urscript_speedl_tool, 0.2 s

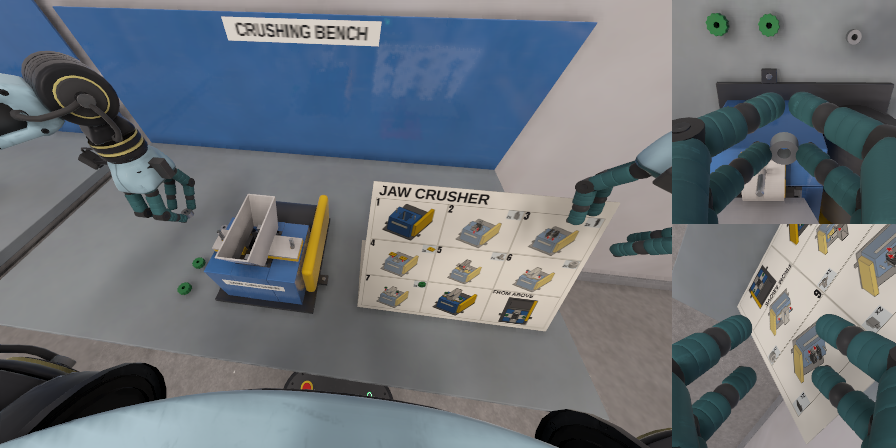R 355 233 174, 1 100 0, -42 0 91, 36, tips 19 -26 131, 19 26 131, -19 26 131, -19 -26 131. L -315 336 292, -1 100 1, 13 -1 99, 1, tips 19 10 129, 19 -7 128, -19 -16 131, -19 16 130. Camera 548, 0 79 61, 100 0 0

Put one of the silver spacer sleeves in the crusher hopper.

speedl(in_tool([0.000, 0.000, 0.000, 0.00, 0.00, 0.00]), a=5) # right
rq_move(171) # right
set_thumb([0.000, 0.000, 0.000]) # right
set_index([0.000, 0.000, 0.000]) # right
set_middle([0.000, 0.000, 0.000]) # right
set_ring([0.000, 0.000, 0.000]) # right
speedl(in_tool([-0.138, -0.042, -0.004, 0.00, 0.00, 0.00]), a=5) # left
rq_move(252) # left
set_thumb([0.000, 0.000, 0.000]) # left
set_index([0.000, 0.000, 0.000]) # left
set_middle([0.000, 0.000, 0.000]) # left
set_ring([0.000, 0.000, 0.000]) # left
